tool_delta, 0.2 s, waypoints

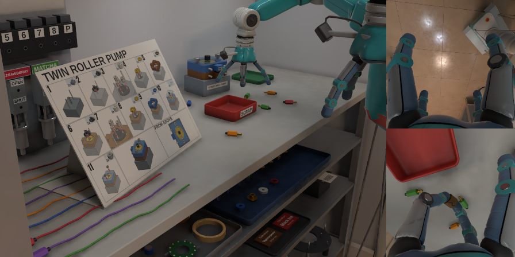R 172 411 1441, 0 100 1, 18 -1 98, 8, tips 0 -11 123, 86 0 116, 0 10 124, -86 0 116. L 274 218 630, 0 100 0, -19 0 98, 126, tips 0 73 123, 73 0 123, 0 -73 123, -73 0 123. Base. Camera 484, 0 37 93, 100 -1 0

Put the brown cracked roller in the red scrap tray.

R504473494500500514492t500505498i500500500m500493497r500500500 L500500500 B500500500
